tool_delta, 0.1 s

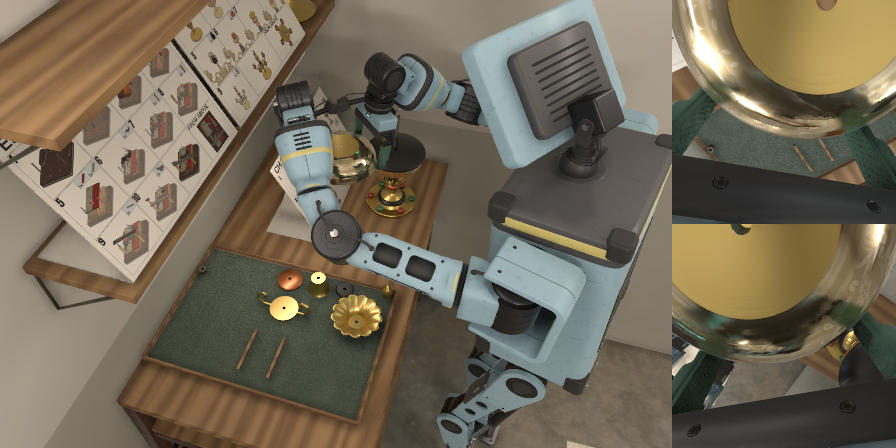R 70 872 1038, -14 99 -7, -45 0 89, 110. L -63 871 970, 14 99 7, 46 0 -89, 110. Base. Camera 1274, -1 74 67, 100 1 0

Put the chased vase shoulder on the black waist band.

R505499500500503501499 L509500500500502502499 B501500498
